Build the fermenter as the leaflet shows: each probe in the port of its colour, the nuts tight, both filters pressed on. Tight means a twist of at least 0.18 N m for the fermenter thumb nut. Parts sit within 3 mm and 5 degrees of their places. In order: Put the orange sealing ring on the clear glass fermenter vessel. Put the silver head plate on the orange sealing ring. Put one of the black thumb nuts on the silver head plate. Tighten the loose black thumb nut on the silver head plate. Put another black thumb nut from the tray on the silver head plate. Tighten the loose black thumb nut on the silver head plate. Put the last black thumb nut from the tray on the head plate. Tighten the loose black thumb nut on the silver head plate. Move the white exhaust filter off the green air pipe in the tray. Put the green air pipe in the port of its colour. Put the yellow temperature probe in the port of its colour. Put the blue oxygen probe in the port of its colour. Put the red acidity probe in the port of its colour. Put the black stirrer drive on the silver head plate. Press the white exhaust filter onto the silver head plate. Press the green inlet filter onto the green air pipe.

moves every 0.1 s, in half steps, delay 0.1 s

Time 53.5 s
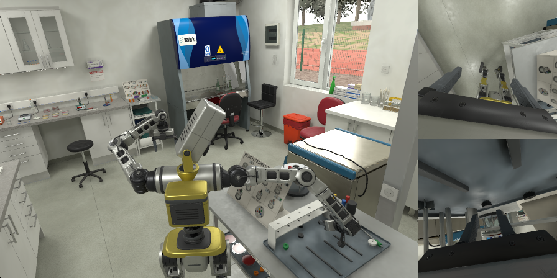C523 R636740522488556582401500485040e598660505 L427659598500600500600500500110e370635567

R493528537
R494522529
R498514520
R500506510
R499502504
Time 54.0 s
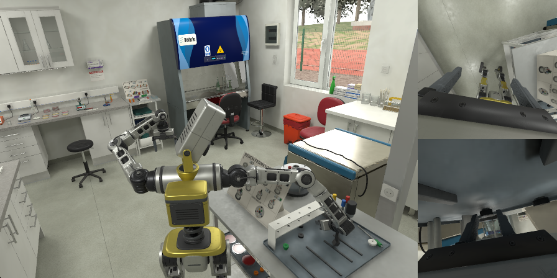C523 R635745529488556582401500485040e598661506 L427659598500600500600500500110e370635567

hold
R500500500500500500460
hold
hold
hold
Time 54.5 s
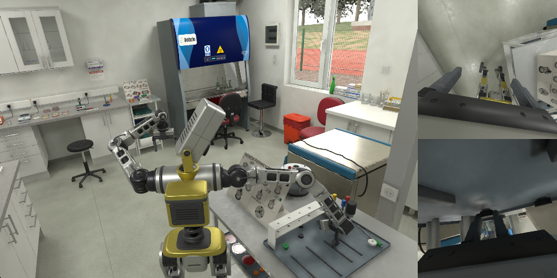C523 R634745530488556582401500485025e598661506 L427659598500600500600500500110e370635567

hold
R501494496
R502486488
R503474474
R504468460
R507464452
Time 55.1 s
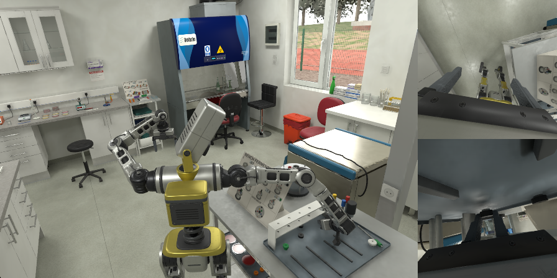C523 R635742526488556582401500485025e598659506 L427659598500600500600500500110e370635567

R508466457
R505478474
hold
R500500498
hold
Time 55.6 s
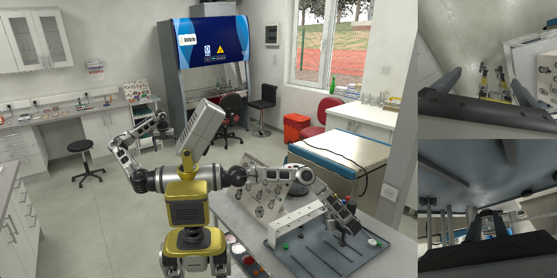C523 R636736519488556582401500485025e598659506 L427659598500600500600500500110e370635567

R498498498
R495476495
R492446490
R489416496
R488398510500500498500e493424546
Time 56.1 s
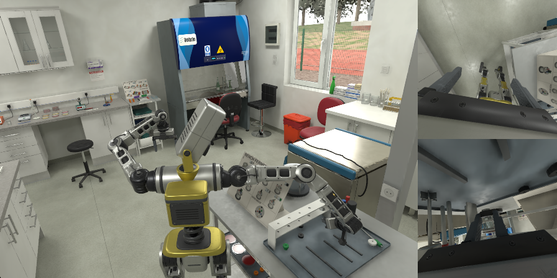C523 R635729517488556582401500486025e598650509 L427659598500600500600500500110e370635567

R487396534502502498500
R488404561502502498500
R490416584503504496500
R493430599503504496500
R496444607503504496500
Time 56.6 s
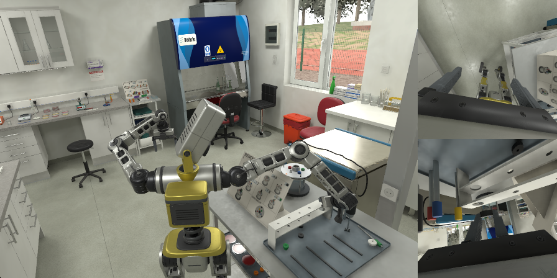C523 R632704531493555583401504489025e591627524 L427659598500600500600500500110e370635567

R498456607502506498500
R493464609502506500500
R489470610502506500500
R491478612500506500500
R492484615500508502500
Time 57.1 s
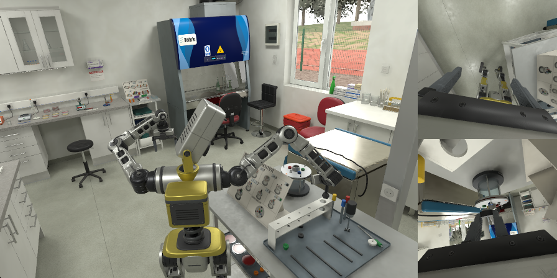C523 R630693561497554584400505494025e581615535 L427659598500600500600500500110e370635567

R488494616497508504500
R484508615497508506500
R485530601497508504500
R488550581499506504500
R493556549500504502500
